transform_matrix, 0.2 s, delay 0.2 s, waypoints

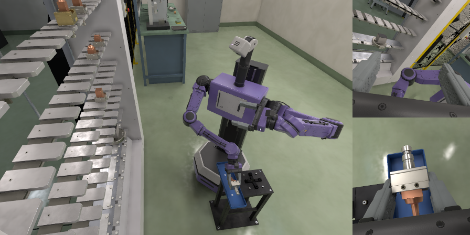R 422 237 617, 47 45 -76, 71 -70 3, 52. L 445 151 1157, 7 -99 -14, -91 -12 39, 94. Camera 1131 328 1706, -59 -46 -66, -61 79 0
right matrix: 0.515 0.715 0.473 0.422 0.553 -0.699 0.453 0.237 0.655 0.028 -0.755 0.617; gripper: 0.052
left matrix: 0.405 -0.911 0.074 0.445 -0.101 -0.125 -0.987 0.151 0.909 0.392 -0.143 1.157; gripper: 0.094

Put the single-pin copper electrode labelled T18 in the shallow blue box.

right matrix: 0.525 0.708 0.472 0.416 0.529 -0.706 0.471 0.248 0.667 0.003 -0.745 0.590; gripper: 0.042
left matrix: 0.404 -0.912 0.074 0.445 -0.101 -0.125 -0.987 0.150 0.909 0.392 -0.143 1.157
